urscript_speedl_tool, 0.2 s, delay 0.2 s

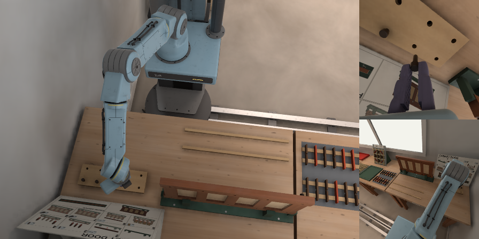R -234 1202 287, -1 100 -1, 79 1 61, 11. Base. Camera 1287, -2 91 41, 100 2 0

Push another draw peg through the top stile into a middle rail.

speedl(in_tool([-0.090, 0.142, -0.139, 0.64, -0.08, -0.16]), a=5)
rq_move(254)
set_base([0.000, 0.000, 0.00])
